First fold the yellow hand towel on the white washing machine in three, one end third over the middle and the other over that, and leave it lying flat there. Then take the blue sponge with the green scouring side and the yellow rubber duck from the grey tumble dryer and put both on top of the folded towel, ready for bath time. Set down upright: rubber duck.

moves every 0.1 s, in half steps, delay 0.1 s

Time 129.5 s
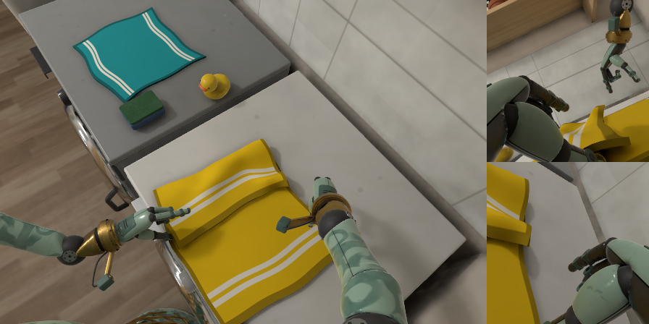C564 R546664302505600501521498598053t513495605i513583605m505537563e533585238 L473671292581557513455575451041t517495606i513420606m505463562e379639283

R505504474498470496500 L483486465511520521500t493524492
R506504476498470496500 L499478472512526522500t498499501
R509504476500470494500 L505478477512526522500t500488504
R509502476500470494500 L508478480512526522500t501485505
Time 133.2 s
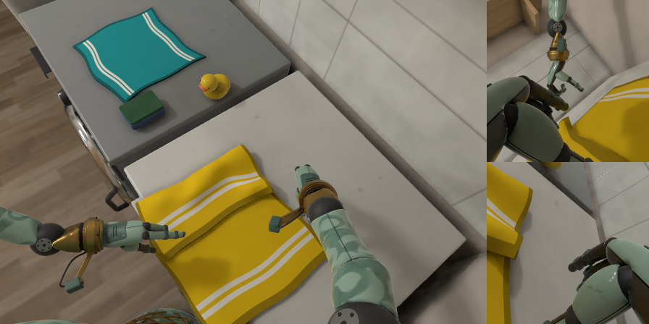C564 R541663309515599506496494600052t513495605i513583605m505537563e531585241 L470666282566575501427564477051t513504605i513418606m505463562e377622286

R538512491516476485500e484502526
R527510479511466488500e483500528 L497500497
R514508464504462493500e483502528
R502510448496460499500e481502526
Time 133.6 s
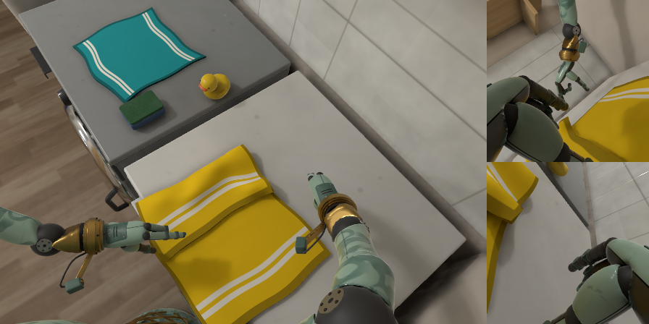C564 R549665305520596519472487595052t513495605i513583605m505537563e528585245 L470666282566575501427564477051t513504605i513418606m505463562e377622286

R496508436487460505500e481504526
R491504430481464509500e483504525
R488500430478470512500e485504522
R489496441479478511500e488506519
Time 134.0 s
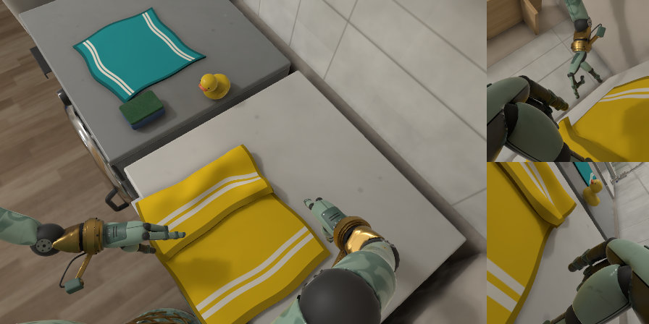C564 R547666291509599511448495585052t513495605i513583605m505537563e525585249 L470666282566575501427564477051t513504605i513418606m505463562e377622286

R491494459485488508500
R493496480492496503500
hold
R497500497
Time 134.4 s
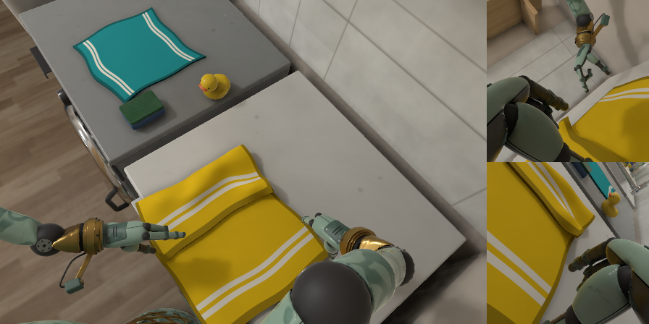C564 R546665285506600505443499582052t513495605i513583605m505537563e524585250 L470666282566575501427564477051t513504605i513418606m505463562e377623286

hold
hold
L508492488508508510500
L519484479515516522500
L524482476517518526500
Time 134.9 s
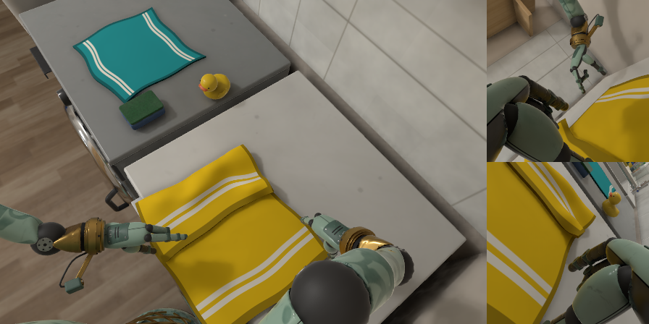C564 R546665285506600504443500582052t513495605i513583605m505537563e524585250 L472664280560580501421559485051t513504605i513418606m505463562e382615287

L522482476518516525500
L520484475518518525500
L521486474518520522500
L523492472516524520500
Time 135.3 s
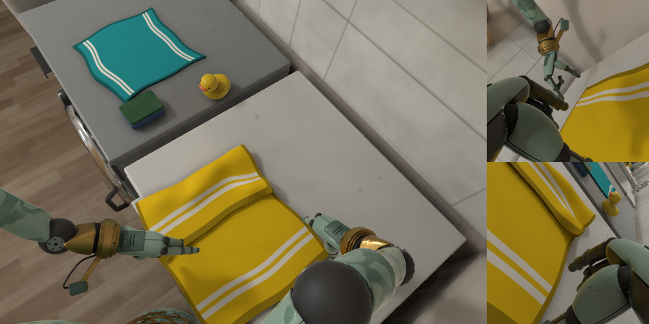C564 R546666285506600504443500582052t513495605i513583605m505537563e524585250 L476661276546589505411546501051t513504605i513418606m505463562e393601287

L523496472515526519500
L524498471515526516500
L524500468515528513500
L525504466513530515500
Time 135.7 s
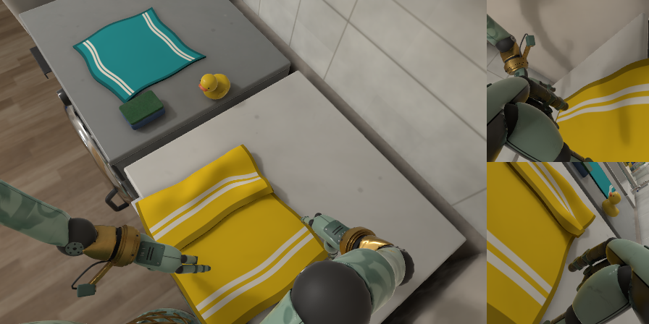C564 R546666285506600504443500582052t513495605i513583605m505537563e523584250 L482661269533594508408530527051t513504605i513418606m505463562e407590282

L525506466512530514500
L525508466510530509500
L525508466510532509500
L525508466510532509500
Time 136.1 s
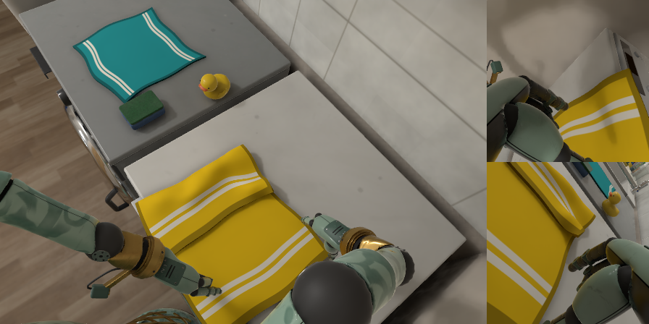C564 R546666285506600504443500582052t513495605i513583605m505537563e523584250 L488663262526596510415518550051t513504605i513418606m505463562e416591279

L524510465510532509500
L524510465510532509500
L525510466510532509500
L525510466510532509500
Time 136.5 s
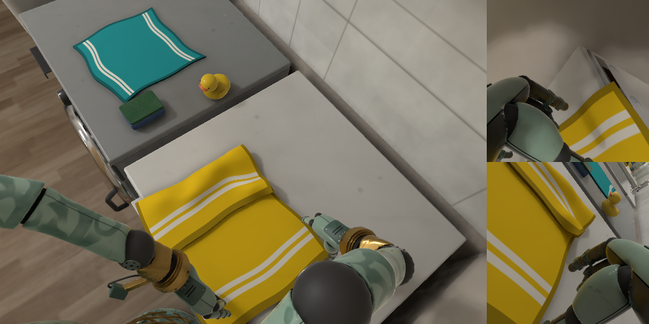C564 R546666285506600504443500582052t513495605i513583605m505537563e523584250 L494665256521597511427508568051t513504605i513418606m505463562e423593278

L523508466509530508500
L512506478506518505500
hold
hold
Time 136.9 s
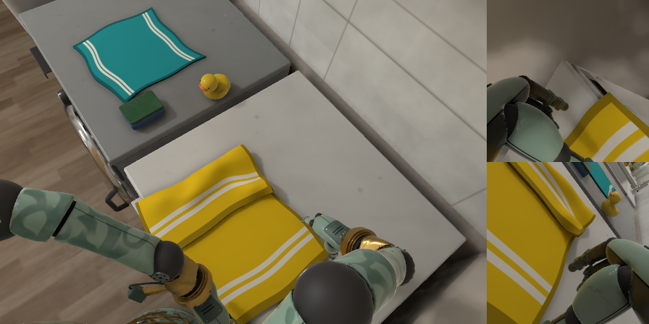C564 R546666285506600504443500582052t513495605i513583605m505537563e523584250 L498667251518598513440500580051t513504605i513418606m505463562e431598275

hold
hold
hold
L499502499
hold
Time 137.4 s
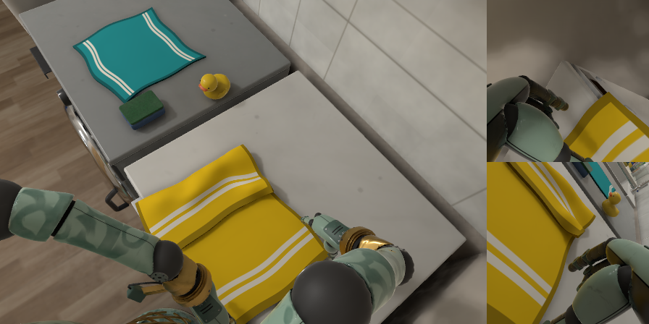C564 R546666285506600504443500582052t513495605i513583605m505537563e523584250 L498666251518597513440500580051t513504605i513418606m505463562e431598275

hold
hold
R494514500500498500500 L497512497
R493528502 L498526496
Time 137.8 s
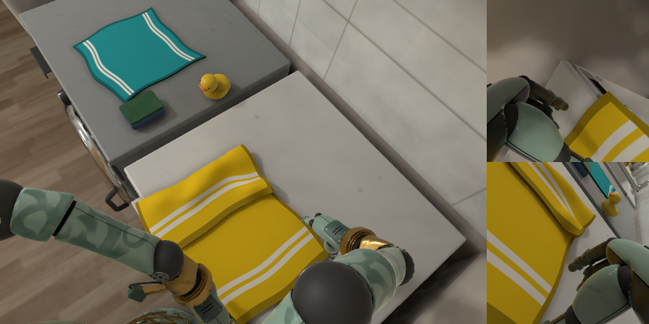C564 R546666285506600504443500582052t513495605i513583605m505537563e523584250 L498667251518597513440500580051t513504605i513418606m505463562e431598276

R494534503 L500530494
R494534503 L498530493
R493532502 L498530493
R493528502500500500500 L497528494
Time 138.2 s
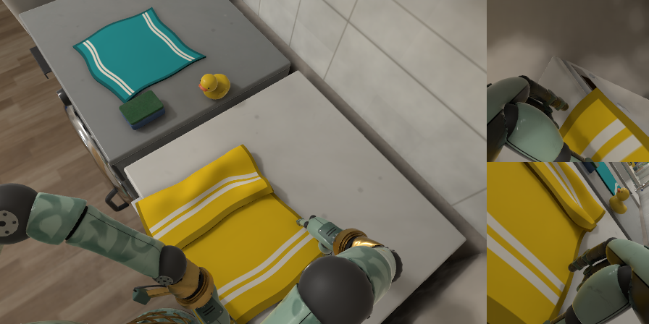C564 R545675286505600504442500582052t513495605i513583605m505537563e526590253 L498675250518598513440500580051t513504605i513418606m505463562e434603276

R494518500 L496516496e502524507
Lt500499500e499518507
L497502497t500490501i500507501m500500498
Lt501482502i501516502m500500497
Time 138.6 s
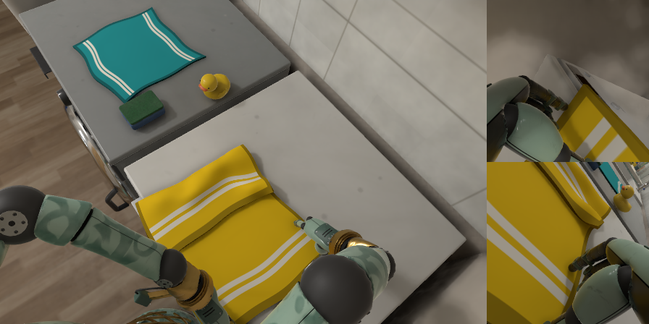C564 R545677287505600504442500582053t512495605i512583605m505537563e527591253 L498677250518597513440500580051t512504605i513418606m505463562e434605276

Rt501501500 Lt501478501i501519502
Lt501484501i501513501m500500497
R499504499 L497506500t501492500i500504500m500500497
Rt500501500 Lt501482496i501513496
